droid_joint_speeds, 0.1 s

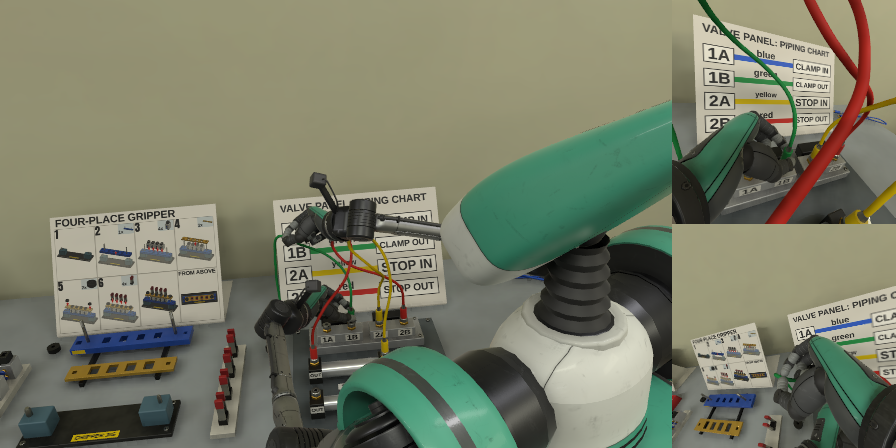R joints 74 23 -66 93 20 -67 127, 648 32 1157, 53 66 -54, 78 -63 0, 0, tips 18 35 107, 19 51 108, 7 44 66, -10 42 59, -22 41 53. L joints 44 6 -29 61 78 -56 -8, 578 -74 957, -27 -73 -63, -87 46 -17, 3, tips 16 -34 124, 16 -58 125, 7 -45 63, -11 -43 56, -22 -42 51. Torso joints 324. Base. Camera -236 436 1673, 76 -46 -45, -54 -84 -6

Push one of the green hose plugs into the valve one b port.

[0.00, 0.00, 0.00, 0.00, 0.00, 0.00, 0.00, 1.00, 0.000, 0.000, 0.000, 0.000, 0.000, 0.000, 0.000, 0.000, 0.000, 0.000, 0.000, 0.000, 0.000, 0.000, 0.000, -0.01, -0.01, 0.00, -0.02, 0.01, 0.01, -0.04, 1.00, 0.000, -0.019, -0.010, 0.001, 0.019, -0.010, 0.000, 0.000, 0.000, 0.000, 0.000, 0.000, 0.000, 0.000, 0.000, 0.000, 0.000, 0.000, 0.00]
